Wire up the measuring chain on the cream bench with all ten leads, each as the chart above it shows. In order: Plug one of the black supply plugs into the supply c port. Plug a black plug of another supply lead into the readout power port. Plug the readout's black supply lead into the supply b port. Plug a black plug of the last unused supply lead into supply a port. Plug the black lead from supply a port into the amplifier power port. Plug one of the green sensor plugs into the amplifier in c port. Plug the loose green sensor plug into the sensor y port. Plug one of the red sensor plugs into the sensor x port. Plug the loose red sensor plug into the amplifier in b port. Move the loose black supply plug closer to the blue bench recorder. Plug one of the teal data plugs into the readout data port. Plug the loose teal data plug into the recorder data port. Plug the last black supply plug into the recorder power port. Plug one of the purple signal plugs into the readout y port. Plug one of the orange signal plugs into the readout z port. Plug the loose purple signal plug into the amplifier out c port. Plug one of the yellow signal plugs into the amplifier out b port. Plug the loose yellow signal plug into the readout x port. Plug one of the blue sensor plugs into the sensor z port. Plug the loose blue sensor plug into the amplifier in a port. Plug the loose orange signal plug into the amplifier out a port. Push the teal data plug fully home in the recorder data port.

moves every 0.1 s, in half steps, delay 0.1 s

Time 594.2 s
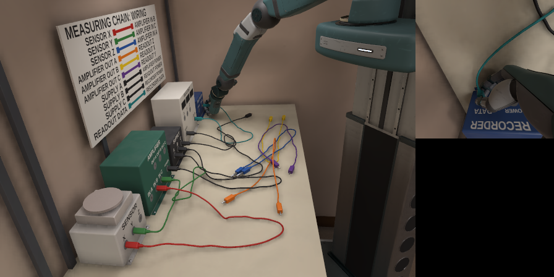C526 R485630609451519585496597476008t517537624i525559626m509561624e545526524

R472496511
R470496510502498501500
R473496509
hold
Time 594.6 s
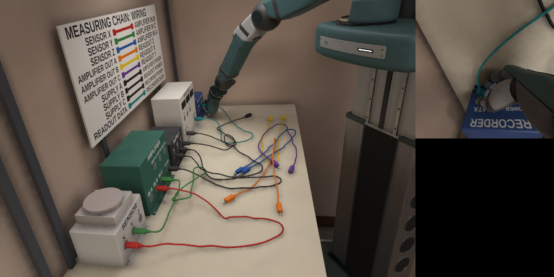C526 R484630610450519585496597476008t516538624i525559626m509561624e545527524

hold
R491498501
R498500499500500500500t503528487i497485494m497488495
R499500497t501510497i499495499m499496499
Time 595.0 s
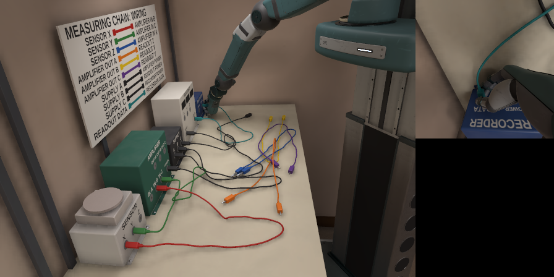C526 R484630610450518585496597476008t516537624i525559626m509561624e545526524

Rt500499500i500501500m500501500
Rt500497500i500503500m501503500
Rt500496499i500505499m501504499
Rt500493500i499505500m499506500
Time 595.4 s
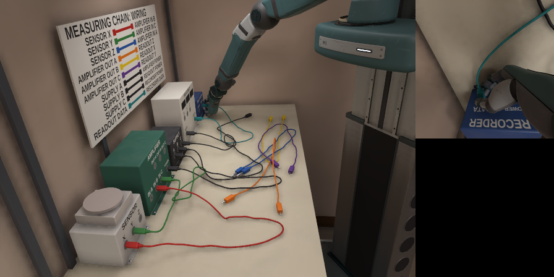C526 R484630610450519585496597476014t516534624i525563626m510564625e544526524

Rt499494500i499503500m498507500
hold
R501504498t499499500i500499500m498506501
R508506495m497506501
